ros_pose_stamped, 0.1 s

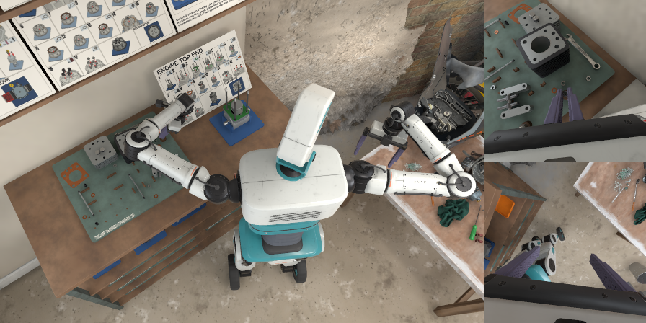R 196 -388 179, -18 10 -98, -50 -87 0, 128. L 461 471 58, 1 50 -87, 100 -1 0, 12. Base. Camera -411 228 1465, 44 -6 -89, -10 -99 2
right_pose: {position: {x: 0.1964, y: -0.3880, z: 0.1791}, orientation: {x: -0.961, y: 0.257, z: 0.099, w: 0.026}}
right_gripper: {position: 0.1280}
left_pose: {position: {x: 0.4609, y: 0.4714, z: 0.0576}, orientation: {x: -0.688, y: -0.678, z: -0.183, w: 0.181}}
left_gripper: {position: 0.0123}
base: {forward: 0.0000, left: 0.0000, turn_left: 0.000}

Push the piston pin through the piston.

left_pose: {position: {x: 0.4604, y: 0.4708, z: 0.0811}, orientation: {x: -0.689, y: -0.678, z: -0.183, w: 0.181}}
left_gripper: {position: 0.0004}
base: {forward: -0.0001, left: 0.0000, turn_left: 0.000}
